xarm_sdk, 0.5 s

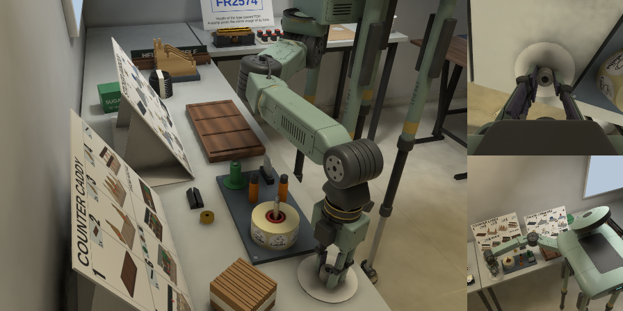R 426 635 25, 0 0 -100, 38 -93 0, 28. Base. Camera 748 1069 612, -23 -80 -55, -96 27 2
arm.set_servo_cartesian([426.2, 635.3, 25.4, -179.9, 0.0, 22.2])
arm.set_gripper_position(197)
base.move(0.0, 0.0, 0.0)

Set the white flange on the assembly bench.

arm.set_servo_cartesian([426.2, 635.3, 24.4, -179.9, 0.0, 22.2])
arm.set_gripper_position(305)
base.move(0.1, 0.0, 0.0)
